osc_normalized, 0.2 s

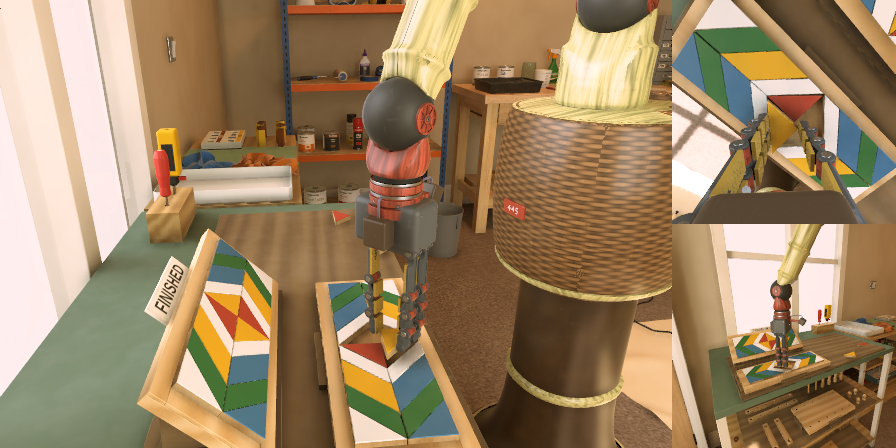R 577 238 73, 0 0 -100, 51 -86 0, 38. Base. Camera 837 759 445, -31 -88 -37, -94 34 -1

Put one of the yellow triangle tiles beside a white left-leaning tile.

[0.001, 0.007, -0.024, 0.000, 0.000, 0.000, 0.50, 0.000, 0.000, 0.000]
